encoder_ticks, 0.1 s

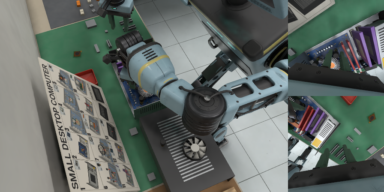R joints 149 64 -101 127 108 -93 18, 401 -278 956, -1 0 -100, 70 -71 -1, 43. L joints 126 -1 -94 87 94 -86 -141, 451 -86 855, 0 0 -100, -75 -66 0, 23. Torso joints 330. Base. Camera 668 400 1641, -24 -45 -86, -87 50 -2
3748,2771,895,3488,3274,985,2250,43,3486,2040,975,3041,3121,1069,444,23,330,0,0,2048

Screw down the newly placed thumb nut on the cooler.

3751,2770,897,3488,3276,982,2250,43,3497,2039,964,3040,3134,1079,778,32,328,0,0,2048
